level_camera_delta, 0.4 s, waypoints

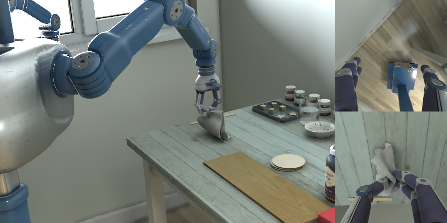R 98 664 1787, 0 100 0, -89 1 -45, 0, tips 0 -4 145, 12 10 144, -12 8 147. L -484 572 2032, 0 100 0, 95 0 -31, 126, tips 0 75 145, 12 -74 147, -12 -74 147. Camera 759, -3 34 94, 100 8 0

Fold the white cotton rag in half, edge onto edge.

R487506495501500500500t500520488i500492497m500479490 L501500501500500500500
